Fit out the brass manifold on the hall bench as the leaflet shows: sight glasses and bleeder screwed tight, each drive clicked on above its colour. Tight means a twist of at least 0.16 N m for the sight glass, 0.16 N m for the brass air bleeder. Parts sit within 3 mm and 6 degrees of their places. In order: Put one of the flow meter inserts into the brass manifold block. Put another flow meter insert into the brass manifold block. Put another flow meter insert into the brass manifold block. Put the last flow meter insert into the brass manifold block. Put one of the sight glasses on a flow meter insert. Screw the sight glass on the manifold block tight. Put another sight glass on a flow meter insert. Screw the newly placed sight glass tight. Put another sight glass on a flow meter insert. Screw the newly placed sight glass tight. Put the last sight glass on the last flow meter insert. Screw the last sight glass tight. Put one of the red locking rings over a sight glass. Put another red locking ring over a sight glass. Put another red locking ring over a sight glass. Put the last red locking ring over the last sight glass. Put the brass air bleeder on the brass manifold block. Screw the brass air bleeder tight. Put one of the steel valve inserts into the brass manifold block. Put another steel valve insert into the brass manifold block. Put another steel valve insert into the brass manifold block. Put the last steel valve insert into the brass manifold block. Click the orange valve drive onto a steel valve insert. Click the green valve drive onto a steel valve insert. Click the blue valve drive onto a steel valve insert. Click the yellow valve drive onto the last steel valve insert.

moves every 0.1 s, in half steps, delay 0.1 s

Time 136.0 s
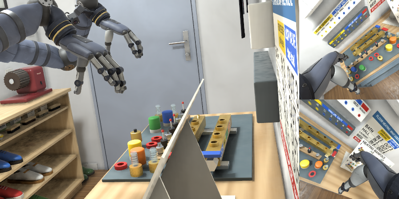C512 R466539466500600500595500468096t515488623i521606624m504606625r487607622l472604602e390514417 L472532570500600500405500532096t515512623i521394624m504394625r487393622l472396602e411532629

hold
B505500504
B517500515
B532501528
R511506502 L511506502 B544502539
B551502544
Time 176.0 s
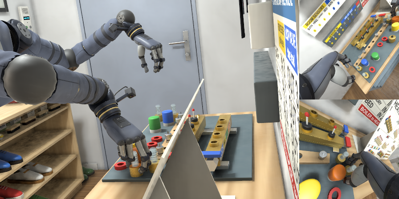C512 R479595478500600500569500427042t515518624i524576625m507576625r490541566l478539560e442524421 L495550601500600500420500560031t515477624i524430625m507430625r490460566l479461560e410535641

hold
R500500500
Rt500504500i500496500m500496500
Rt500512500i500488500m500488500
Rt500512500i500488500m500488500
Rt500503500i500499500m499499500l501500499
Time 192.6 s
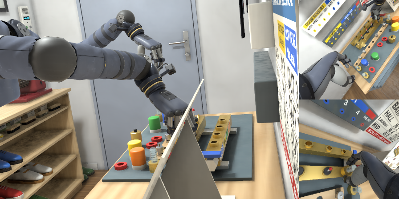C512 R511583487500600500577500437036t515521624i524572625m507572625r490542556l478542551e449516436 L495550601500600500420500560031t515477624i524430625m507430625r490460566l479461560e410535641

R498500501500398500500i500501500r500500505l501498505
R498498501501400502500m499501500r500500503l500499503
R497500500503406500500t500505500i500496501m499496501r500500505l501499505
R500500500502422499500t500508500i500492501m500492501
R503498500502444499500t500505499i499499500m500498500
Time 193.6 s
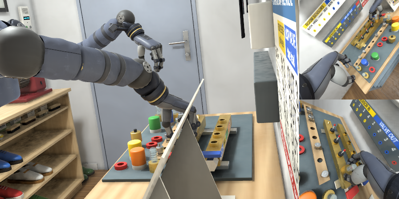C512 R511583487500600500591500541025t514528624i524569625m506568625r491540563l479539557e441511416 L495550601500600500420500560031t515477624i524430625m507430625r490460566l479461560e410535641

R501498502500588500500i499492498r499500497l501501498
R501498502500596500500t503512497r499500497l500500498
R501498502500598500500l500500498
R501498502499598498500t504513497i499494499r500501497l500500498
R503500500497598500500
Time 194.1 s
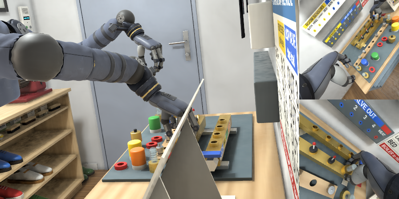C512 R510583487500600501593500463024t513528624i524568625m506567624r490540559l479540554e447515428 L495550601500600500420500560031t515477624i524430625m507430625r490460566l479461560e410535641

R503500500498598501500l500501498
R504498499500598500500
R503500498500598500500r500501499
R503500498498594501500
R502500499498576501500t506515496m500496499r500502499
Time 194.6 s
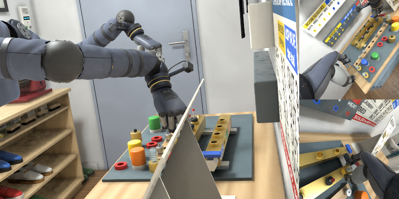C512 R510583488501600501526501404024t513527624i524567625m506566624r490541556l478541551e451520452 L495550601500600500420500560031t515477624i524430625m507430625r490460566l479461560e410535641

R502500499499554498500
R502500496500528500500
hold
R502500496500502500500
hold
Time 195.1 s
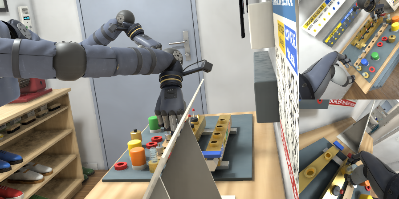C512 R510583488500600501484501401024t513528624i524568625m506566624r490543556l478542551e451521467 L495550601500600500420500560031t515477624i524430625m507430625r490460566l479461560e410535641

R502500496500498500500t504510498i499496499m500497499
R502500496500488500500t501503500i500499500m500499500
R502498496500472500500t500499500i500501500m500501500
R502498496500442500500t500498500i500502500m500503500e504502432
R502500496500414500500t500497500i500503500m500504500
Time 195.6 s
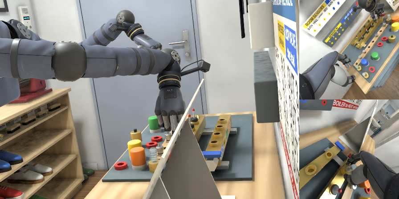C512 R510583488501600500494500400026t513526625i524569625m506567625r490543556l478542551e451521463 L495550601500600500420500560031t515477624i524430625m507430625r490460566l479461560e410535641

R500500497500402500500t500496500i500504500m500504500
R498500497500398500500t500495499m500504500r500499502l501498503
R497500500500398500500r500498506l500498505
R497500500500398500500t501498500m500501501r500498504l500499504
R500502500500398500500t501500501m500501501r500499506l500500502
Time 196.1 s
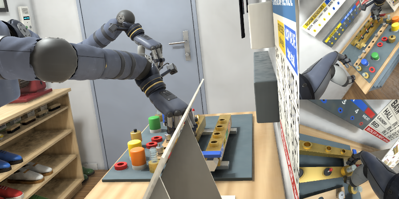C512 R511583487501600500575499434038t514520624i524573625m506573625r490542558l479540554e449517437 L495550601500600500420500560031t515477624i524430625m507430625r490460566l479461560e410535641

R500500500500398500500r500499505l500500502
R499500498500398500500
R500500497501402502500t500504500i500496500m500496500r500500502l501499504
R502500499501420502500t500511500i500489500m500489500
R503498500502442499500t501506499i499498500m500497499l501500501
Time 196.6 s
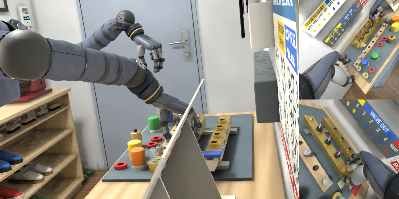C512 R510583487500600499597500524037t515521625i524572625m506573626r490540565l478539558e443512418 L495550601500600500420500560031t515477624i524430625m507430625r490460566l479461560e410535641

R503498500502470499500t501510498i499496499m500497498r500500498l500501498
R500498500502496499500t501514496i499495498m500496497r500500497l500500497
R500498500500520500500m500495498l501500497
R501498502501542502500t500514496i499493498m500494498r500500497
R503498500500566500500r500500497l501501498
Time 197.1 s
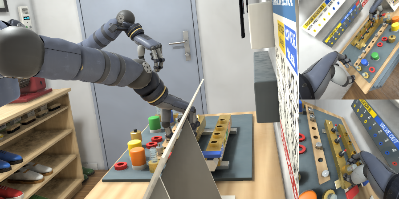C512 R510583487500600500590500543025t515527624i524568625m506568624r491540563l479539557e442511416 L495550601500600500420500560031t515477624i524430625m507430625r490460566l479461560e410535641

R503498500500586500500l500500498
R502498499500596500500i499494499r499500497l500500498
R503498498499598498500l500500498
R503498498499598498500r500501497l500501498
R503498498500600500500
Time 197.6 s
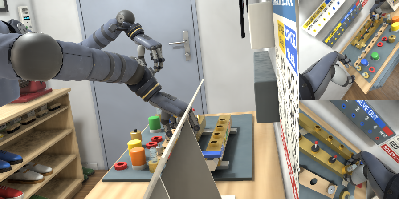C512 R511583488500600501594500467025t514526624i524567625m506567624r490540559l479540553e447515428 L495550601500600500420500560031t515477624i524430625m507430625r490460566l479461560e410535641

R502498496498600501500
R500498497498598501500t503515497m500495499r499501499l500501499
R500498497498598501500
R499498496498596501500
R499500496498580501500r500501499
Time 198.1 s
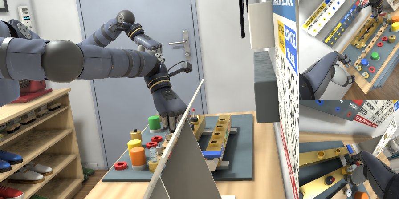C512 R511583488501600501529501404025t514526624i523566625m506567625r490542557l478541551e451520452 L495550601500600500420500560031t515477624i524430625m507430625r490460566l479461560e410535641

R499500496498556501500t503512497i500497499m500496499
R498500497500522500500t501505499i500499500m500499500
R498500497500488500500t500499500i500501500m500501500r500499500
R500498497500450500500t499498500i500502500m500502500e502500440
R500500497500422500500t499497500i500503500m500504500
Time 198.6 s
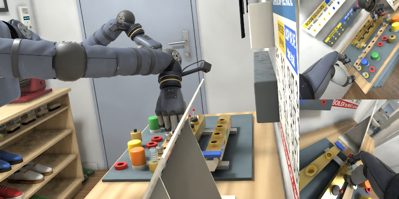C512 R511583488500600500497500400028t514524625i524567625m507567625r490542556l478541551e451521460 L495550601500600500420500560031t515477624i524430625m507430625r490460566l479461560e410535641

R500500497500406500500t499497500i500504500m500505500
R499500498500400500500t500495500i500504500r500499504l501498502
R497500500500398500500t501497500i500503500l500498505
R498500501500398500500i500502500m500501500r500501505l500499504
R498500501501398502500t501501499r500500505l500500503e475484411
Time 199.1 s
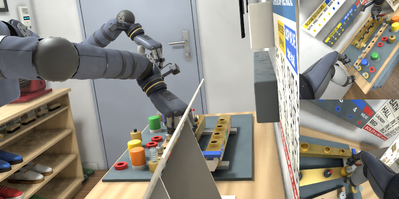C512 R511583487501600500571499430038t514519625i524572625m507573625r490540559l479540554e450517439 L495550601500600500420500560031t515477624i524430625m507430625r490460566l479461560e410535641

R501500502501400502500r500500504
R500498500502400499500r500499503l500500502
R500498500502402499500i500499500r500500502l501500503
R500498500501416502500t500508500i500491500m500491500
R503498498503434500500t500502500i500499500m500499500
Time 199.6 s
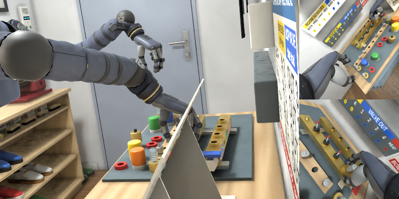C512 R510583487500600499598500519038t515520624i524573625m507573625r490540565l478539558e443512418 L495550601500600500420500560031t515477624i524430625m507430625r490460566l479461560e410535641

R504498499503460500500t501506499i499498499m500498499r500500499l500500499
R500500500502490499500t501508498i499497498m500497498r500500497l500500497
R498500501502516499500t501513497i499492498m499493498
R500500500501536502500t501507499i500495500m500496500r500500497l501500497
R501500502501558502500r500500497
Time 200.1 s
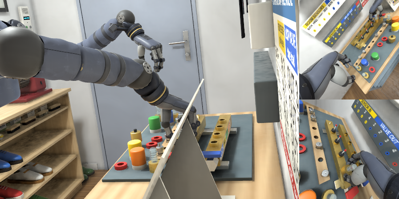C512 R510583487501600500590499544026t515527623i523569624m506568624r490540563l479540557e441511415 L495550601500600500420500560031t515477624i524430625m507430625r490460566l479461560e410535641

R500500500500582500500r500500497l501501498
R500502500500594500500t502509499m500496499r500500497l500500498
R501502502500598500500t502510498i499495499l500500498
R500502500498598501500t502512497i499494498m499495498r500501497l500500498
R502502499498598501500l500501498
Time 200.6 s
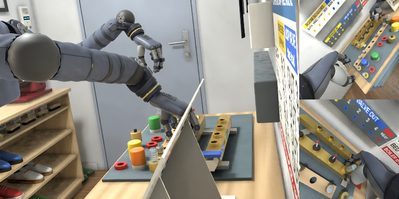C512 R511583487500600501596500471026t515527624i524568625m507568625r490540559l479540553e446515426 L495550601500600500420500560031t515477624i524430625m507430625r490460566l479461560e410535641

R502502499498598501500t502514497i499493499m500494499
R502500499498598501500i499494499m500494499r499501499l500501499
R502500499498598501500l500501499
R500502497498598501500
R500500497498584501500t504515496r500501499
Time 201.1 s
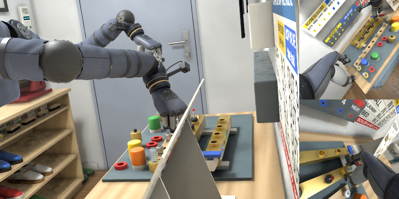C512 R511583488501600501535500406025t514526624i524566625m506567625r490542557l478541551e451520450 L495550601500600500420500560031t515477624i524430625m507430625r490460566l479461560e410535641

R499500498500564500500
R498500497500540500500
R499500496500516500500t503512497i499495499m500496498
Rt502510498i499496499m500497499r500501500
R500500497t502512497
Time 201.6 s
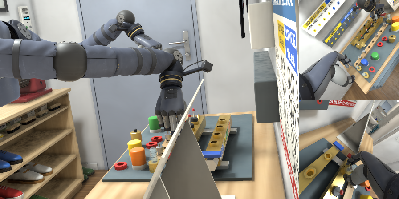C512 R511583488501600500484500401025t515526624i524566625m506566625r490542556l478542551e451521466 L495550601500600500420500560031t515477624i524430625m507430625r490460566l479461560e410535641

Rt503514497i499495499m500496499
Rm500495498
R500500497500494500500t501507498i500497499m500498499
R500500497500482500500t500499500i500500499m500501500
R500500497500458500500t500498500i500502500m500502500
R503500498500428500500t499497500i500503500m500503500
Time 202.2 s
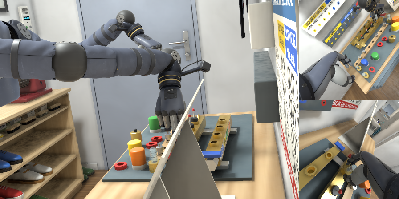C512 R511583487501600500494500400027t515524624i524567625m506567625r490543556l478542551e451521464 L495550601500600500420500560031t515477624i524430625m507430625r490460566l479461560e410535641

R500500497498410501500t499497500i500505500m500504500
R497500500500402500500t499497500i500505500m500505500r500498502l500499502
R497500500501398502500t499498500r500499503l500499503
R498502501501398502500t500499500r500498507l501498506
R498500501500398500500l500499504
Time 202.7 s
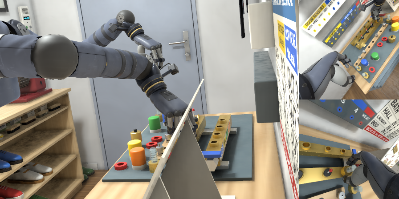C512 R511583487500600500574500432038t515520624i524573625m506573625r490542559l478541553e450516440 L495550601500600500420500560031t515477624i524430625m507430625r490460566l479461560e410535641

R498500501500398500500r500500504
R500500500500398500500r500500502l500500502
R499500498503400500500r500500502
R499498498503408500500t500507500i500494500m500494500r500499502l501499503
R500498500502428499500t500506500
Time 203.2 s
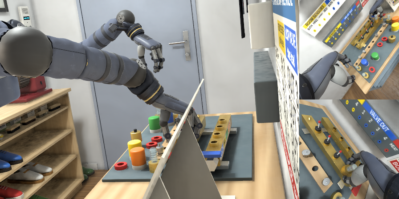C512 R510584487500600500598500522038t515520624i524573625m506573625r490541565l478539558e444511419 L495550601500600500420500560031t515477624i524430625m507430625r490460566l479461560e410535641

R502498503502452499500t500506499i500498500m500498500l501500500
Rt501508498i500497499m500498499r500500497l500501498
R500498500501506502500t501510498i499496499m500497499l501500497
R500498500500530500500t501506498i500498499m500498499r500500497l501500497
R500500500500552500500t501508498i499495499m500496499r500500497
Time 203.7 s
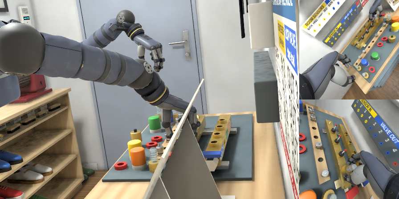C512 R510584487500600500592500540026t515528624i524569625m506568625r490540563l479539557e442509416 L495550601500600500420500560031t515477624i524430625m507430625r490460566l479461560e410535641

R501500502502576499500m500496499r500500497l500500498
R501498502500592500500t502509498i499494499m500495499r500500497l500500498
R501498502500596500500t502511497i499494499r500500497l500500498
R501498502499598498500t503512497r500501497l500501498
R503498500499598498500m500496499l500501498
